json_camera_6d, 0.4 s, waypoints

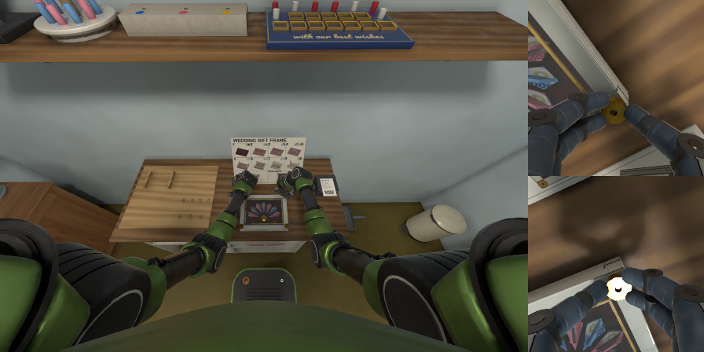R 116 106 1014, 5 54 84, 96 21 -19, 13, tips 0 -16 145, 12 14 146, -12 16 146. L -122 108 1013, 3 56 83, -76 -53 39, 14, tips 0 16 145, 12 -15 146, -12 -15 147. Base. Head 0 57. Camera 1786, 0 -53 -85
{"right": {"position": [0.116, 0.106, 1.014], "rotation": [0.279, -0.814, 0.510, 0.959, 0.207, -0.194], "gripper": 0.013, "thumb": [0.000, -0.016, 0.145], "index": [0.012, 0.014, 0.146], "middle": [-0.012, 0.016, 0.146]}, "left": {"position": [-0.122, 0.108, 1.013], "rotation": [-0.654, 0.637, -0.408, -0.756, -0.526, 0.390], "gripper": 0.014, "thumb": [0.000, 0.016, 0.145], "index": [0.012, -0.015, 0.146], "middle": [-0.012, -0.015, 0.147]}, "base": [0.000, 0.000, 0.000], "head": [-0.002, 1.001]}

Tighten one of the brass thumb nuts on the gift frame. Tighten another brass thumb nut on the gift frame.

{"right": {"position": [0.118, 0.106, 1.014], "rotation": [0.928, -0.316, 0.195, 0.371, 0.763, -0.529], "gripper": 0.001, "thumb": [0.000, -0.002, 0.140], "index": [0.012, 0.007, 0.144], "middle": [-0.012, 0.007, 0.143]}, "left": {"position": [-0.122, 0.108, 1.013], "rotation": [-0.999, -0.036, 0.027, 0.045, -0.826, 0.562], "gripper": 0.000, "thumb": [0.000, 0.006, 0.141], "index": [0.012, -0.006, 0.143], "middle": [-0.012, -0.005, 0.143]}, "base": [0.000, 0.000, 0.000], "head": [-0.001, 1.001]}
